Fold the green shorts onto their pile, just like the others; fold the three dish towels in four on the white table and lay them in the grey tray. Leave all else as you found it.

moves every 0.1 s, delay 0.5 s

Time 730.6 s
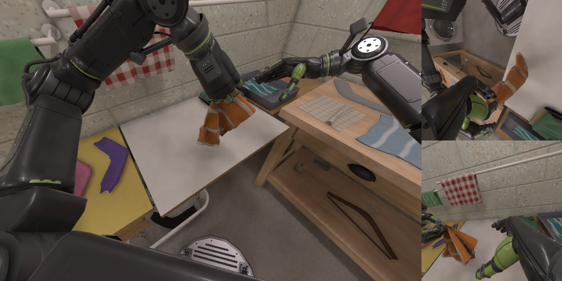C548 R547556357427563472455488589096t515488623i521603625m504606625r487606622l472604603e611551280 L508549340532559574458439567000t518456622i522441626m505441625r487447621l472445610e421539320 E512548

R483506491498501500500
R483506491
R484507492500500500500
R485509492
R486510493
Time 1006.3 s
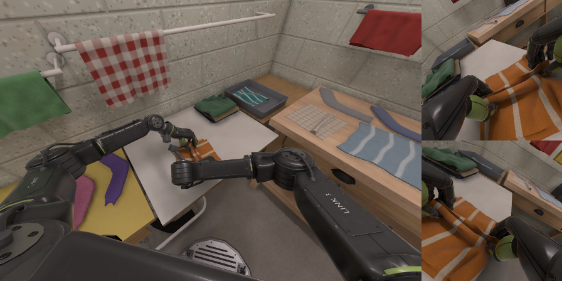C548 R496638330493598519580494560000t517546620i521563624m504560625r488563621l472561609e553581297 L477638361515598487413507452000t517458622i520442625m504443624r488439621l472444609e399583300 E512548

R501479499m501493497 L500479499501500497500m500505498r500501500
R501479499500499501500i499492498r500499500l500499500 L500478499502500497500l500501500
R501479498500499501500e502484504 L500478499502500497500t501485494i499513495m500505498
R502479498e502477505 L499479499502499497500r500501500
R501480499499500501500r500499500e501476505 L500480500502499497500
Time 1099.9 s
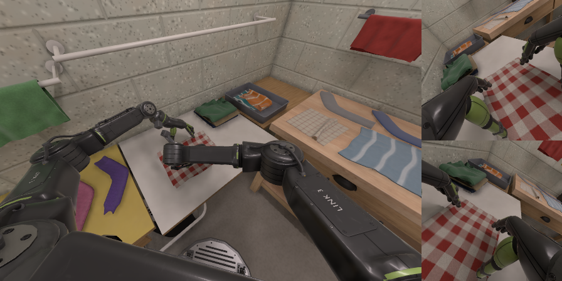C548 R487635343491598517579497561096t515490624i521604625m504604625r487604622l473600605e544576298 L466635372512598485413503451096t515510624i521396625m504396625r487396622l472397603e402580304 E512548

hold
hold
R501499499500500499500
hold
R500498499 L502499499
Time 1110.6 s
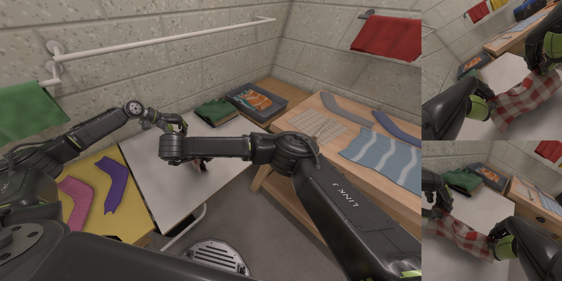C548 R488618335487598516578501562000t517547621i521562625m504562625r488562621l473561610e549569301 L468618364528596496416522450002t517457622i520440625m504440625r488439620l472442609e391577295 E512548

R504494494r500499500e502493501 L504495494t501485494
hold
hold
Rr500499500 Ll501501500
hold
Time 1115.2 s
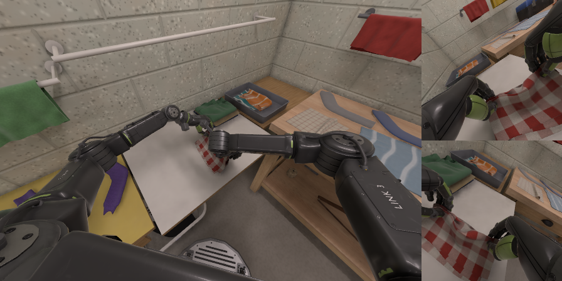C548 R517631347483598512578506562000t517547621i521562625m504562625r488556621l473560610e575567298 L498631377531595497417525451002t517457622i520440625m504440626r488439620l473444609e415587310 E512548

R500499499
hold
hold
hold
R498491497 L498492497
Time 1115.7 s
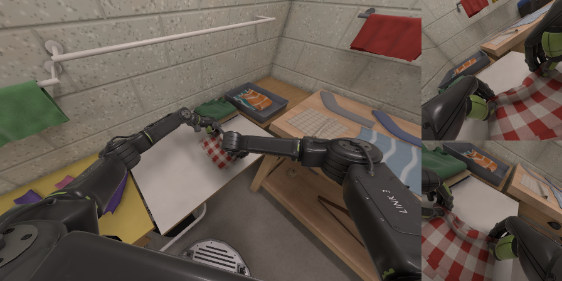C548 R528640355481598512578507562000t517547621i521562625m504562625r488556621l473560610e581570296 L508640385530595498417526451002t517457622i520440625m504440626r488439620l473444609e431590314 E512548

R495484495500499500500 L495484495
R493479494 L492479494e484489500
R493478494e500494501 L492478493500499499500
R493475495500499500500 L492475494
R495474496 L494473495500499500500
R497472498500499500500 L495471497
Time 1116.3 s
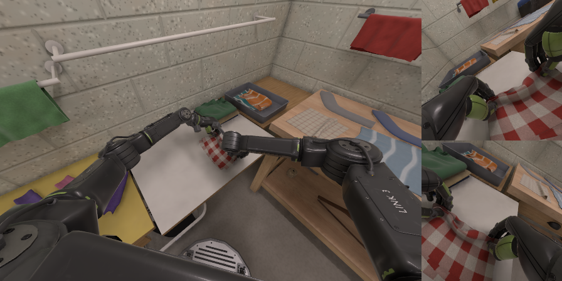C548 R528640355481598512578507562000t517547621i521562625m504562625r488556621l473560610e581569296 L508640385530595498417526451002t517457622i520440625m504440626r488439620l473444609e430590314 E512548

R499471499 L497472498500499500500
R500471500500499501500 L498470500500498500500
R500471501 L497471500
R500471502500499501500 L497471500500498500500
R500472502500498502500 L497472500501497500500
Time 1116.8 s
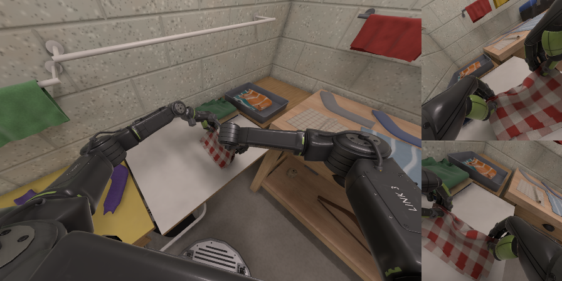C548 R524627353481598512577507563000t517547621i521562625m504562625r488556621l473560610e581564297 L504627383531595499418526450002t517457622i520440625m504440626r488439620l473444609e421585314 E512548

R500474502 L498473501
R501476502500499502500 L499475501500498501500
R501477502 L499477501500498501500e500487504
R501481502500500502500 L499480501501498500500e499489503
R500488501 L499488500e500494502
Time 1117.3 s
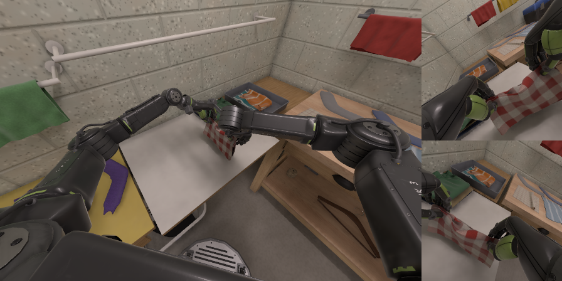C548 R523612353480597511576508565000t517547621i521562625m504562625r488556621l473560610e582556298 L502612383531595500419526447002t517457622i520440625m504440626r488439620l473444609e417578315 E512548

hold
hold
hold
hold
hold
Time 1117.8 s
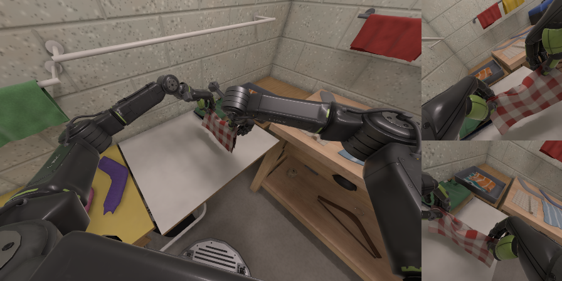C548 R523600355476597511574511566000t517547621i521562625m504562625r488556621l473560610e583550297 L500600384531595502421526444002t517457622i520440625m504440626r488439620l473444609e416572316 E512548

R502499498
R502500498
hold
hold
hold
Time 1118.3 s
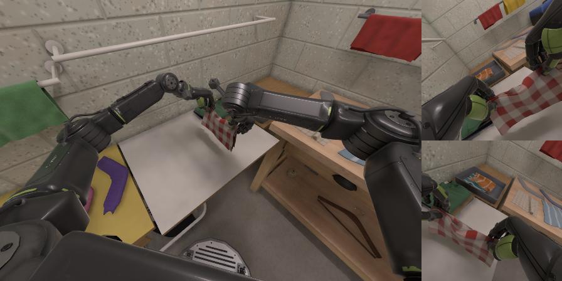C548 R523599356476596511574511566000t517547621i521562625m504562625r488556621l473560610e583550297 L500599384531595502421527444002t517457622i520440625m504440626r488439620l473444609e415571316 E512548

B501499500
B506494500
B515487499
B525479498
R506501502 B534471497
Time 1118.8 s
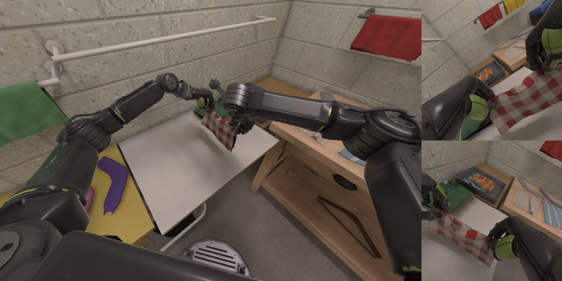C548 R523599355476596511574511566000t517547621i521562625m504562625r488556621l473560610e583550297 L500599384531595502421527444002t517457622i520440625m504440626r488439620l473444609e415571316 E512548

B540465497
B545460497
B548458497
B549457497
B547459497
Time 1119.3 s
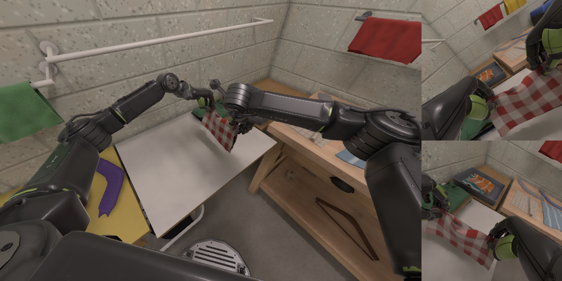C547 R524599356477597511574510566000t517547621i521562625m504562625r488556621l473560610e587550300 L501599385531595503421527444002t517457622i520440625m504440626r488439620l473444609e420572319 E512548

B543462497
B539467498
B532472498
B523479498
B514488499
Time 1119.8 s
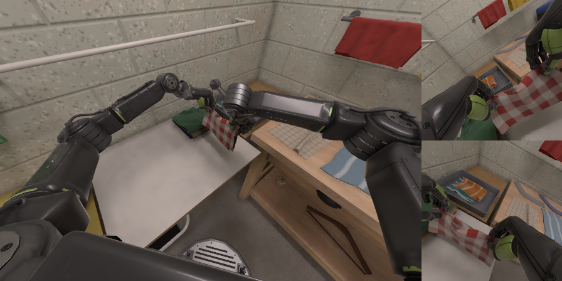C548 R523599356476596511574511566000t517547621i521562625m504562625r488556621l473560610e583550297 L500599384531595502421527444002t517457622i520440625m504440626r488439620l473444609e416571316 E512548

B507496500
L496498498500499500500 B508498499
B518496497
B530493495
B539491493
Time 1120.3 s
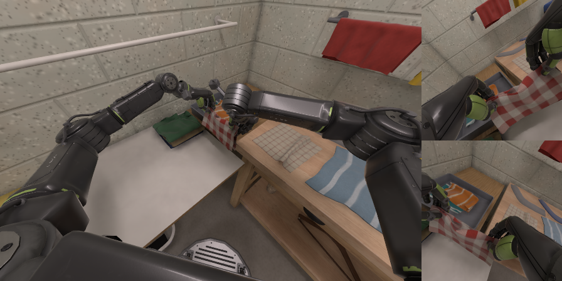C548 R523599355476596511574511566000t517547621i521562625m504562625r488556621l473560610e582550296 L500599383530595502421526444002t517457622i520440625m504440626r488439620l473444609e414571314 E512548

B544489492
B546489492
B544490492
B537492493
B529493495
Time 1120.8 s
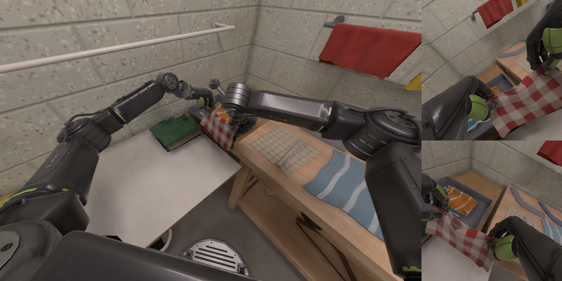C547 R524598356477596512574510566000t517547621i521562625m504562625r488556621l473560610e586550302 L501598385531595503422527444002t517457622i520440625m504440626r488439620l473444609e419572321 E512548

B519495497
hold
hold
hold
hold
